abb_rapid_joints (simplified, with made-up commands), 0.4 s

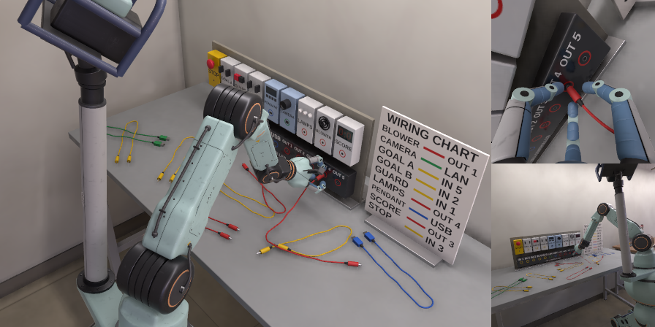R joints -27 35 107 41 -35 153, 611 234 80, 85 5 -53, -53 -4 -85, 34, tips 0 -25 146, 22 13 146, -22 12 146. Torso joints 230. Base. Camera -272 -687 1044, 45 67 -59, 83 -56 -1
MoveAbsJ [-27.1,35.2,107.0,41.2,-35.0,152.9], v10, fine, tool0;
g_MoveTo 33.7;
Set_thumb [0.0,-24.8,145.9];
Set_index [21.6,12.7,146.5];
Set_middle [-21.5,12.2,146.4];
Set_torso [230.0];
Set_base [0.0,0.0,0.0];

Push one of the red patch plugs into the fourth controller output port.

MoveAbsJ [-28.0,40.3,110.3,31.1,-53.8,164.4], v150, fine, tool0;
g_MoveTo 40.1;
Set_thumb [0.0,-34.1,149.1];
Set_index [21.1,12.0,146.4];
Set_middle [-21.1,12.6,146.3];
Set_base [0.0,0.2,0.0];
